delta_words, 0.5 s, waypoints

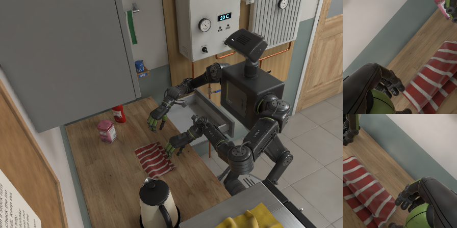R -169 993 1111, -24 94 -24, -66 -34 -67, 32, tips 15 23 124, 21 70 125, 4 70 126, -13 70 122, -28 72 110. L -80 990 919, -30 94 -15, 94 32 14, 32, tips 15 -23 125, 21 -70 125, 4 -70 126, -12 -70 122, -27 -73 109. Base. Camera 2002, -6 62 78, 100 9 0

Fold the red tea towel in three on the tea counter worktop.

R left 8 up 6 near 2 tipaway 7 tipright 9 open 1t500500500i500500500m500499500r500499500l500500500 L left 4 up 6 near 16 tipaway 7 cw 4 tipright 10t500500500i500501500m500501500r500501500l500500500 B500500500
